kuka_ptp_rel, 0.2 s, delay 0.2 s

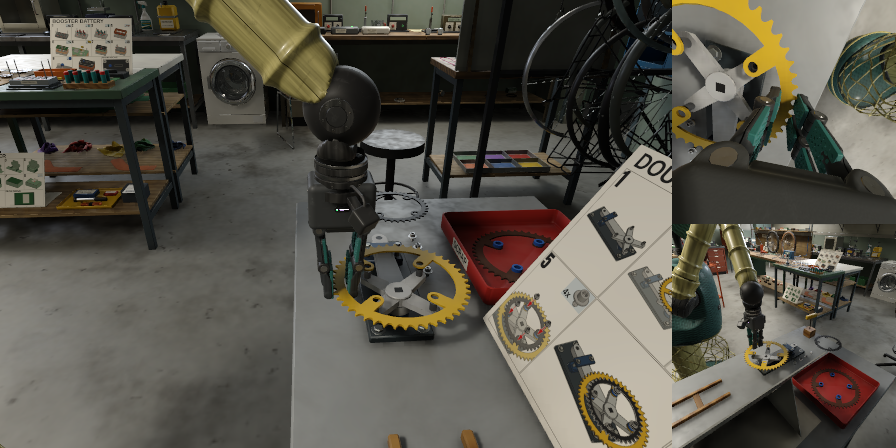R joints 154 -13 -44 128 38 -46 -102, 488 -461 961, 0 0 -100, -59 81 0, 19. Torso joints 506. Base. Camera 75 -714 1312, 74 47 -48, 53 -85 0

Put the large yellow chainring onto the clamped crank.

PTP_REL {A1 -0.04, A2 0.19, A3 0.20, A4 0.25, A5 0.16, A6 0.48, A7 -0.13}
GRIP(0.0)
